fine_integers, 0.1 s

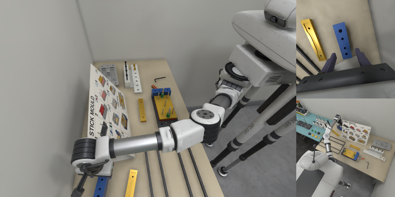R 871 259 942, 0 0 -100, 97 -23 0, 60. Base. Camera 749 436 1564, -15 -65 -74, -98 17 5
87075,25876,94182,24586,19554,24,5970,0,0,0

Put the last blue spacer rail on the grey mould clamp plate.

87068,25965,92082,24643,19599,101,5970,-19,-14,0
